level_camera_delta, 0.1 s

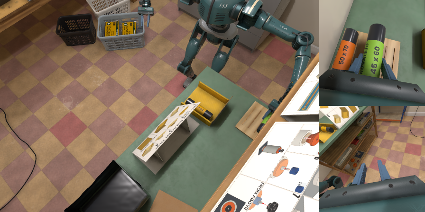R -153 1091 1188, -11 61 -78, -99 1 15, 33. L 602 1148 439, -37 82 -43, -75 1 66, 49. Base. Camera 2038, -4 90 43, 100 4 0

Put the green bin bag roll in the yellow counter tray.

R500500500 L477454523499486500490 B500500500
